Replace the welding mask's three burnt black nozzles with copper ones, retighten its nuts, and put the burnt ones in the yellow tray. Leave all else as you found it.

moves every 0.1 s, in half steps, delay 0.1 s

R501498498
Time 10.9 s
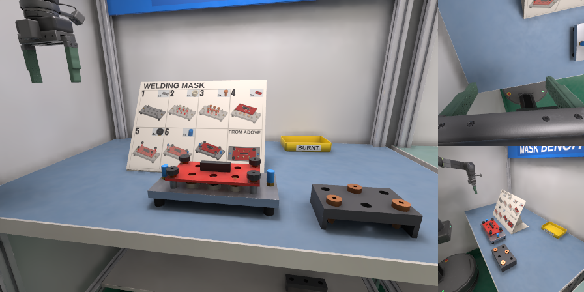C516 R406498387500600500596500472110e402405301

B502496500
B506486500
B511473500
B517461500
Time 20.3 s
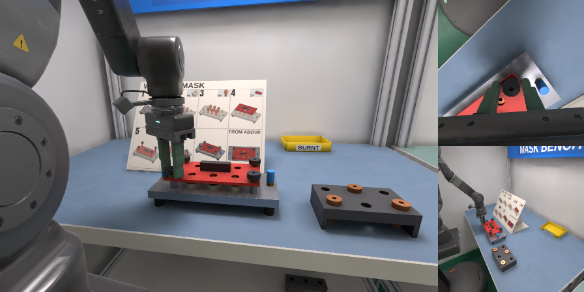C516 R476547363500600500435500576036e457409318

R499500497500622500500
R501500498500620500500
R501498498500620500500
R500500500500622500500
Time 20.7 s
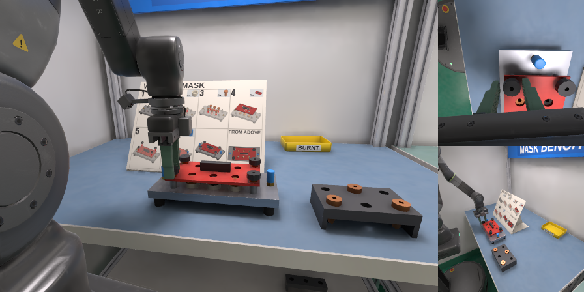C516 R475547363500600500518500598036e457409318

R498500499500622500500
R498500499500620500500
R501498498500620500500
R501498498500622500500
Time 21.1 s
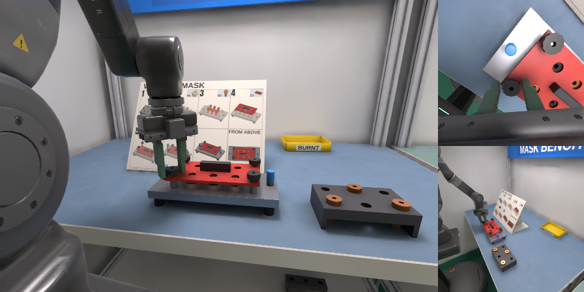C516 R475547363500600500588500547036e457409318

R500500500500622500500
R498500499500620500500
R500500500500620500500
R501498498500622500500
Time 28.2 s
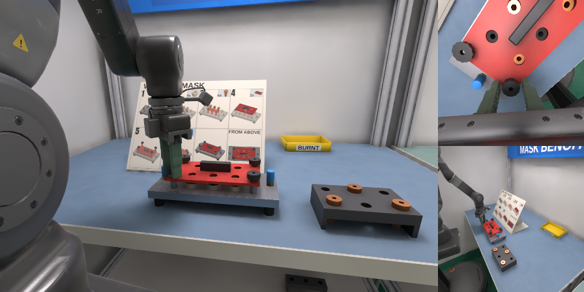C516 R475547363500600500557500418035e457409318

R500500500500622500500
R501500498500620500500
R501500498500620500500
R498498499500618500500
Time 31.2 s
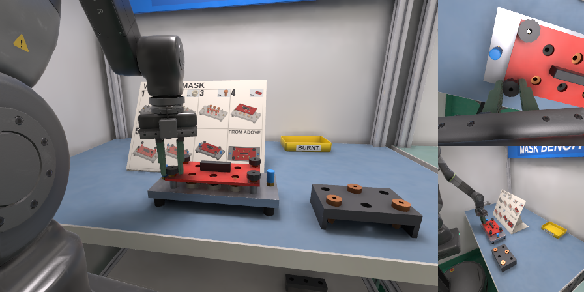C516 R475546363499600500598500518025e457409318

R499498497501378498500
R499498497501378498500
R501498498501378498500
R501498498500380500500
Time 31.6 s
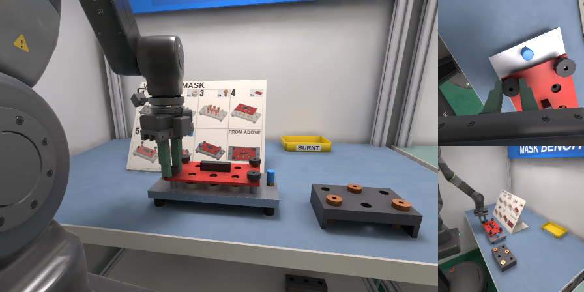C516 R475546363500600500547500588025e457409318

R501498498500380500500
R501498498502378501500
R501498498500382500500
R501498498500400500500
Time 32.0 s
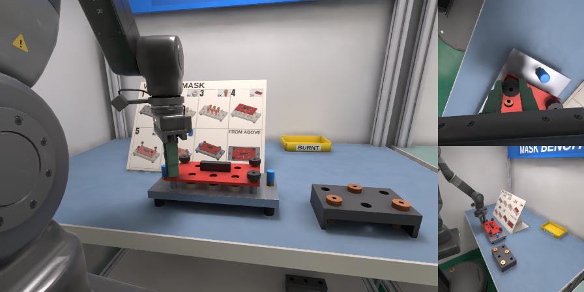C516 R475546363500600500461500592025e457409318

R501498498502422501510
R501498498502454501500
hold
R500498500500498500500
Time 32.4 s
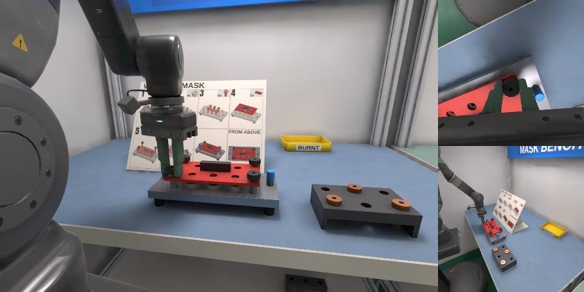C516 R475546363500600500411500546033e457409318

hold
R498500499
hold
hold
hold
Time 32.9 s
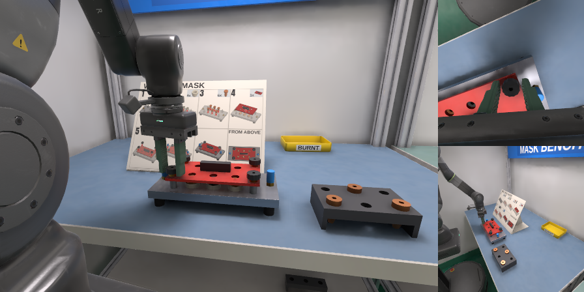C516 R475546363500600500411500545035e457409318

R501500498500530500500
R501500498500562500500
R501500498500592500500
R500498500500610500500
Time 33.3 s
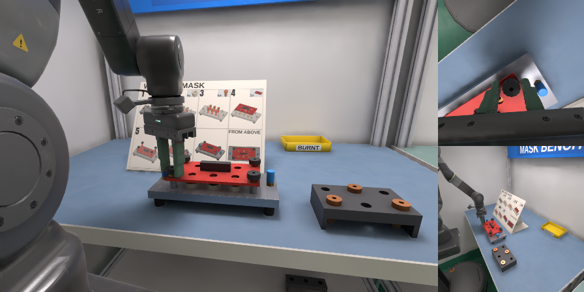C516 R476546363500600500423500563035e457409318

R500498500500620500500
R498500499500622500500
R499500497500620500500
R501500498500620500500
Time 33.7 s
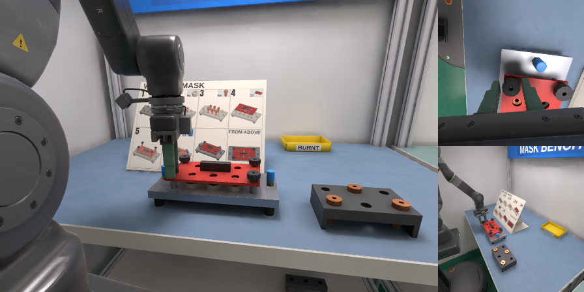C516 R475546363500600500508500600035e457409318

R501498498500622500500
R500498500500622500500
R498500499500620500500
R500500500500620500500
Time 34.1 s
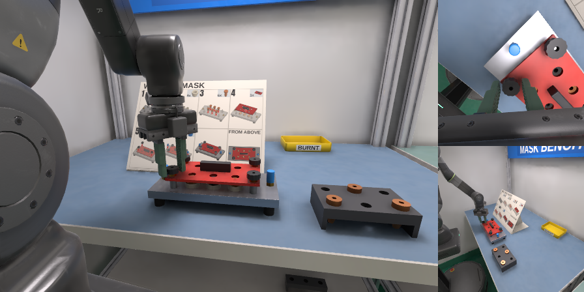C516 R476546363500600500582500557035e457409318

R501500498500622500500
R501500498500622500500
R499500497500620500500
R498498499500620500500
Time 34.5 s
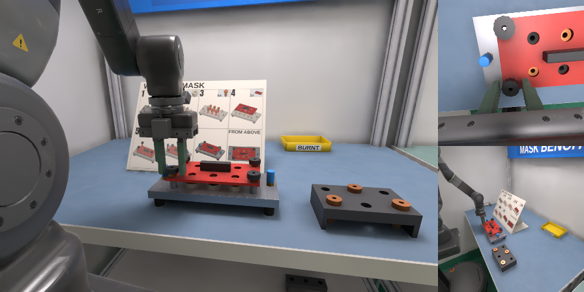C516 R476546363500600500596500471035e457409318

R498498499500622500500
R500500500500622500500
R501500498500620500500
R501498498500620500500
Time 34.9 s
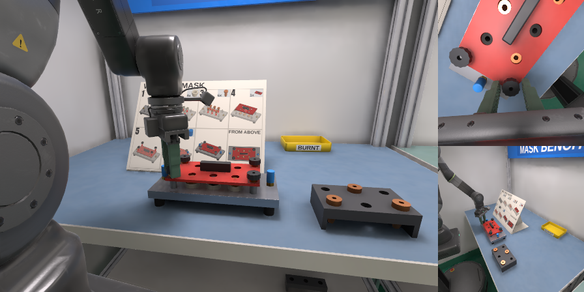C516 R475546363500600500538500407035e457409318

R499498497502622501500
R500500500502622501500
R500500500500622500500
R500500500500618500500
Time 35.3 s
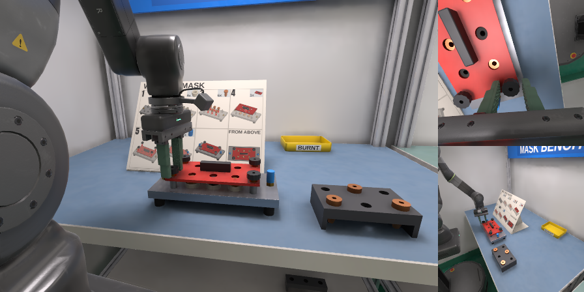C516 R476546363500600500452500413035e457409318

R499498497500600500500
R499498497500578500465
R500500500500544500500
R500500500500516500500
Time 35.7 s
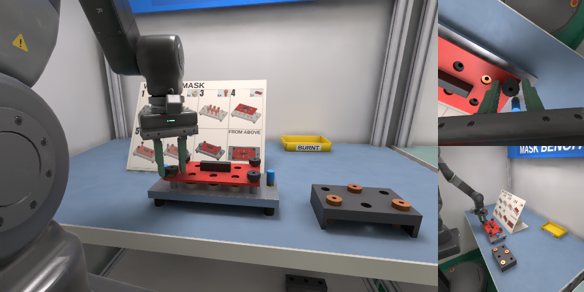C516 R475546363500600500408500462035e457409318

hold
hold
hold
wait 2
R499498497500470500500
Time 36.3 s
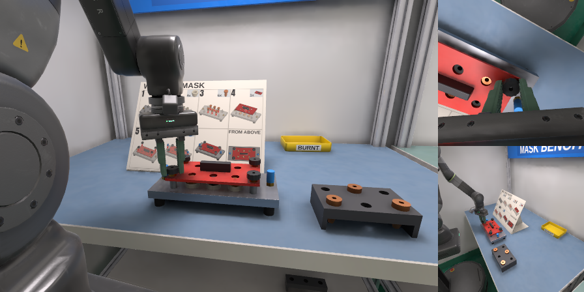C516 R475546363500600500407500464026e457409318

R499498497500436500500
R501498498500408500500
R501498498500390500500
R499498497500382500500
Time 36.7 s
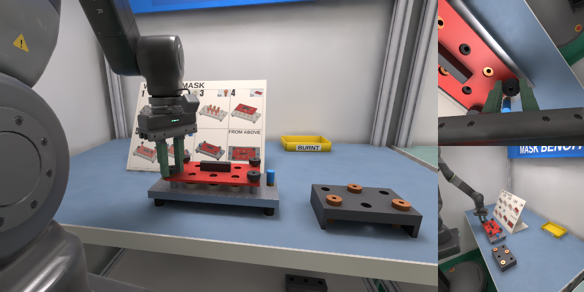C516 R475546363500600500436500423026e457409318

R499498497500380500500
R499498497500378500500
R499498497500378500500
R499498497500380500500
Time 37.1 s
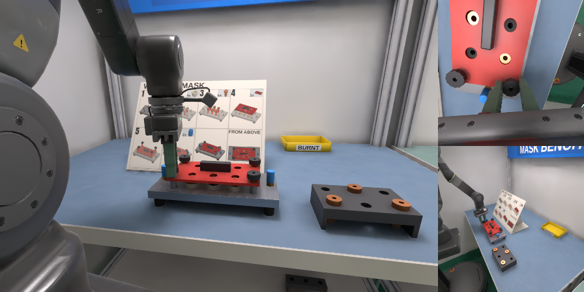C516 R475546363500600500520500402026e457409318

R499498497500380500500
R499498497500378500500
R499498497500378500500
R499498497500378500500
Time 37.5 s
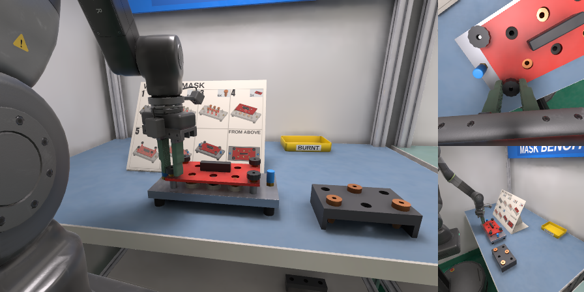C516 R475546363500600500583500444026e457409318

R499498497500380500500
R499498497500380500500
R499498497500378500500
R499498497500378500500
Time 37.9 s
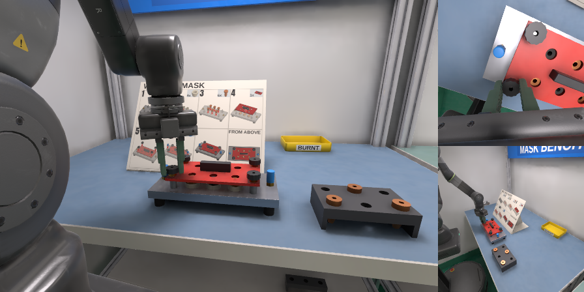C516 R475546363500600500592500540026e457409318

R499498497500380500500
R499498497500380500500
R501498498500378500500
R501498498500378500500
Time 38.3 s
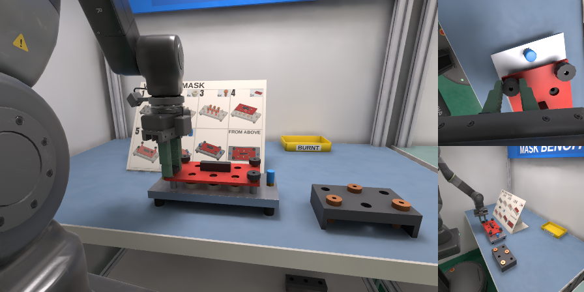C516 R475546363500600500527500596026e457409318

R499498497500378500500
R499498497500380500500
R499498497500382500500
R501498498500398500500
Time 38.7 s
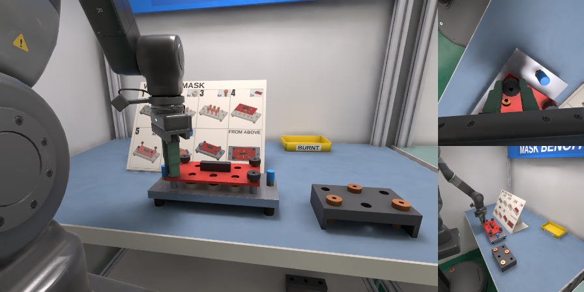C516 R475546363500600500442500581026e457409318

R501500498500422500510
R501500498500456500500
R499500497500484500500
hold
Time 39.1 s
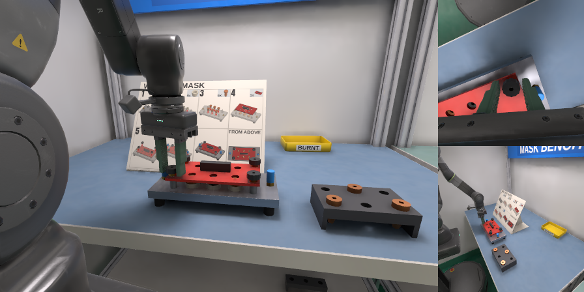C516 R476546363500600500411500546036e457409318

R500498500
hold
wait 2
R501500498500530500500
R501500498500562500500
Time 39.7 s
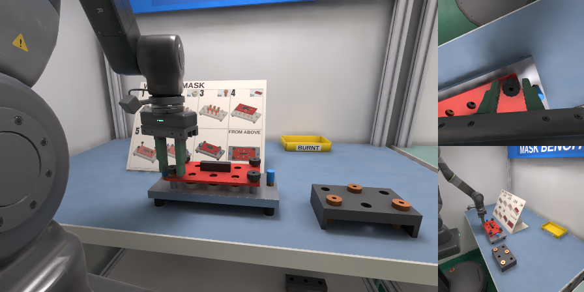C516 R476546363500600500411500545036e457409318

R498500499500592500500
R498498499500610500500
R498498499500618500500
R501500498498620499500
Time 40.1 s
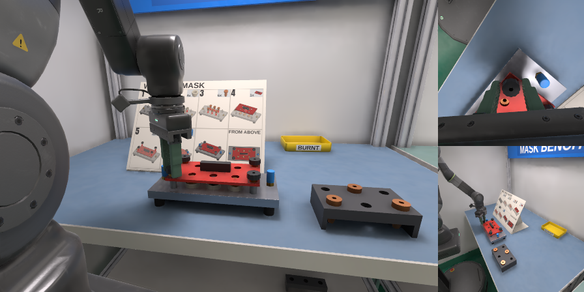C516 R475546363500600500454500589036e457409318

R501500498498622499500
R500500500500622500500
R498498499500622500500
R499498497500620500500
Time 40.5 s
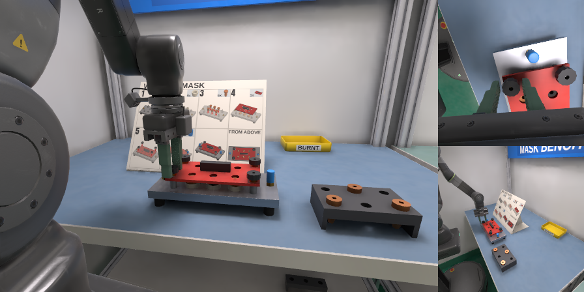C516 R476546363500600500530500596036e457409318

R501498498500620500500
R501500498500622500500
R500500500500622500500
R498500499500620500500
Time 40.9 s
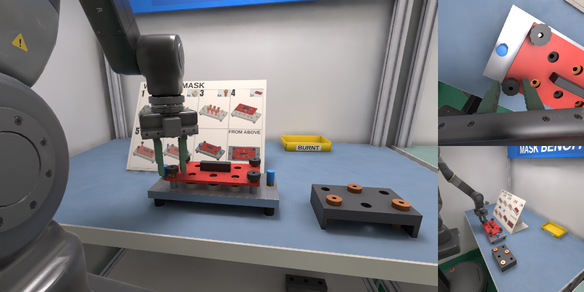C516 R476546363500600500596500526036e457409318

R498500499500620500500
R501500498500622500500
R501500498500622500500
R500498500500620500500
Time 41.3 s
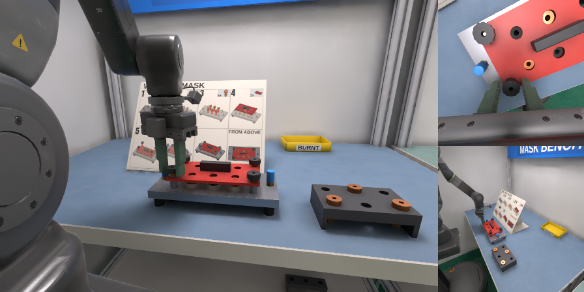C516 R475546363500600500581500441036e457409318

R498498499500620500500
R500500500500622500500
R501500498500622500500
R501500498500620500500
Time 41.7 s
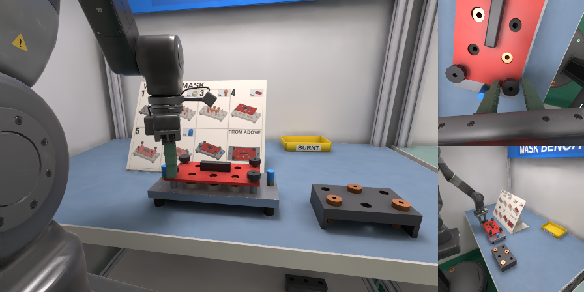C516 R475546363500600500505500400036e457409318

R499498497500620500500
R498498499500618500500
R500498500501602498500
R500500500501578498464
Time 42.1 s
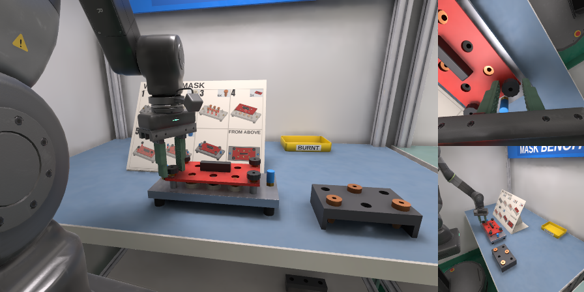C516 R475546363500600499426499433036e457409318

R501500498500544500500
R499500497500516500500
hold
hold
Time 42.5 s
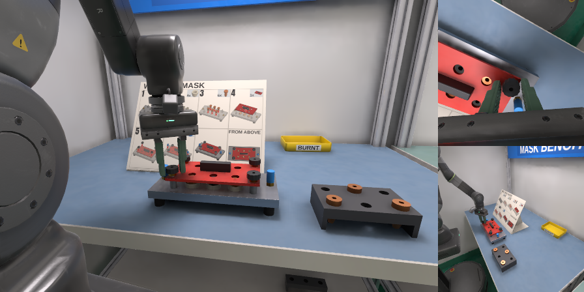C516 R476546363500600500407500464026e457409318

hold
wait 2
R500500500500470500500
R500498500500440500500
R500498500500412500500
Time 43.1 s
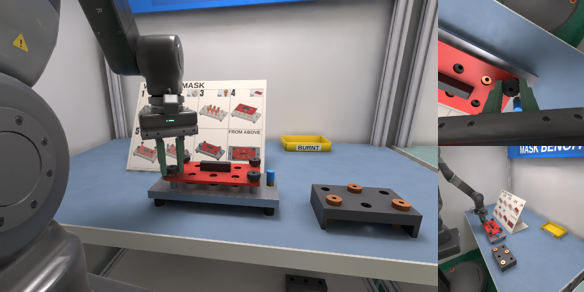C516 R476546363500600500410500457025e457409318

R498498499500394500500
R498498499500386500500
R498498499500384500500
R498498499500382500500
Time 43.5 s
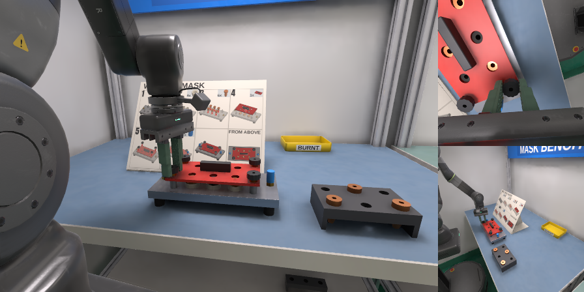C516 R476546363500600500461500408025e457409318

R498498499499382502500
R499498497499384502500
R499498497500384500500
R499498497500384500500
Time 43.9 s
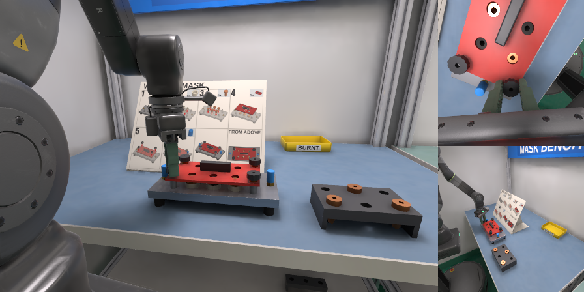C516 R476546363500600500545500411025e457409318

R499498497500384500500
R499498497500384500500
R499498497500382500500
R499498497500382500500
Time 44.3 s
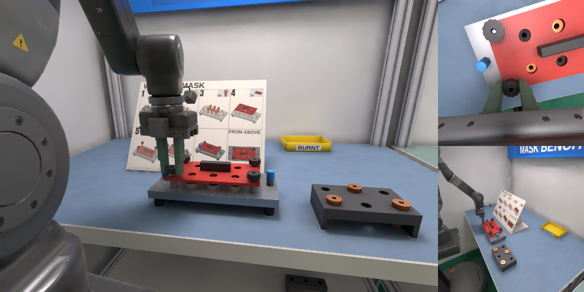C516 R476546363500600500597500475025e457409318

R499498497500384500500
R499498497500384500500
R499498497500382500500
R499498497500382500500
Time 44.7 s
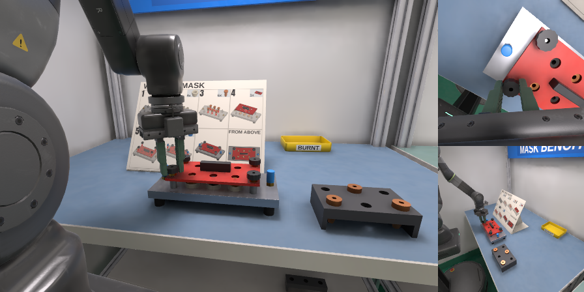C516 R475546363500600500582500558025e457409318

R501496498500384500500
R501496498500384500500
R501494498500386500500
R501494498500402500500
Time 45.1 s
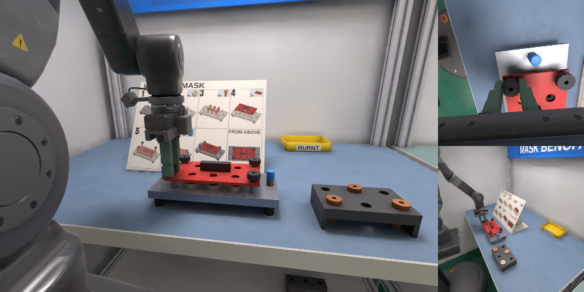C516 R475546363500600500509500600025e457409318

R501496498500424500500
R501498498500458500500
R501498498500486500500
hold
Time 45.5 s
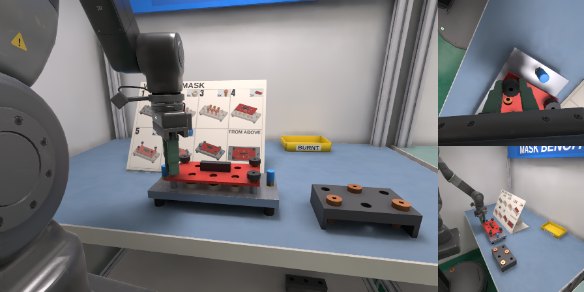C516 R476545363500600500455500590025e457408317

hold
R500486500
R498472499501504498500
R486460500501528498500
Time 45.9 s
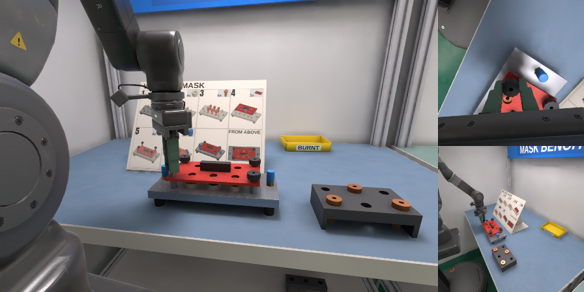C516 R475543363500600500455500589025e457408316

R465460503500556500500
R431474511500578500500
R405494515500592500500
R395514516500600500500
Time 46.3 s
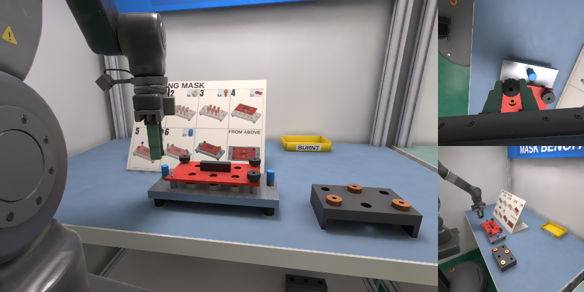C516 R465537365501600500498500600025e454406308

R399528516501604503500
R423554512501608503500
R455584507501610503500
R482596503502598501500
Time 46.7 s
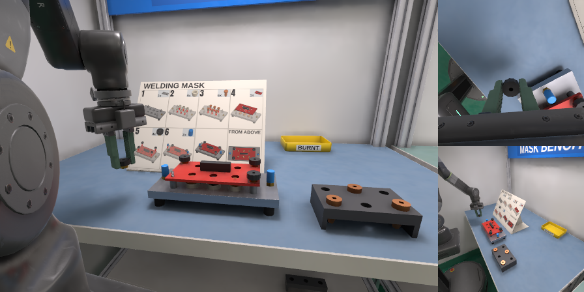C516 R447545368501600500568500573025e446408315

R496588500502578501500
R499564497502552501500
R501540498500526500510
R501520498500508500500
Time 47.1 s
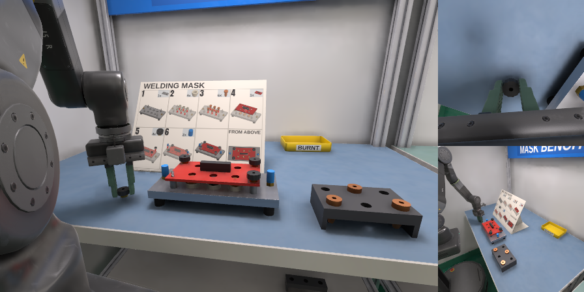C516 R445561368500600500594500533025e439417333

hold
hold
hold
R501500498
hold
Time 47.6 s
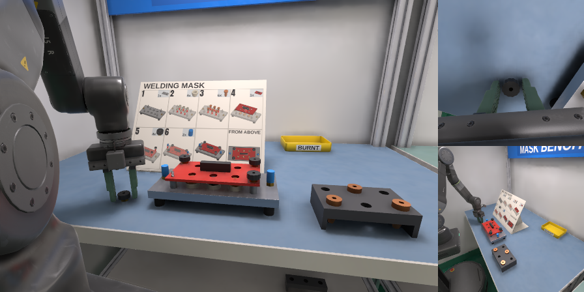C516 R445564368500600500596500530035e438419336

hold
R501496498500504500500
R501484498500518500500
R501466498500536500500
R501442498500562500500
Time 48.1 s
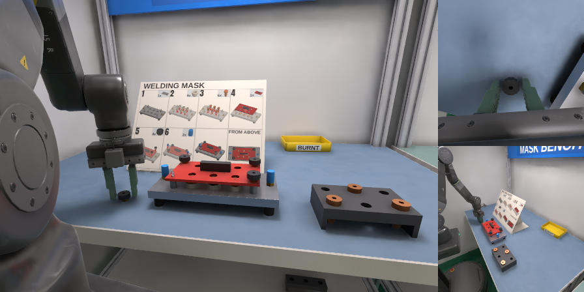C516 R445563368500600500597500524035e439418334

R503422499500588500500
R508418503500600500500
R517426506500604500500
R532440513500604500500
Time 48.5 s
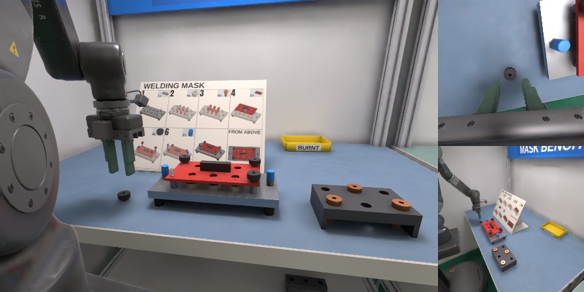C516 R446546368500600500591500458035e444410320

R546454520500606500500
R561472527500606500500
R572486532500604500500
R580496535500604500500
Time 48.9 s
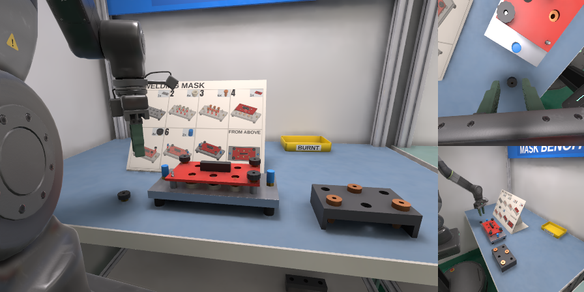C516 R457538373500600500535500406035e449408314

R583500537501602498500
R579502536501596498500
R570506531500586500500
R548510521500560500500
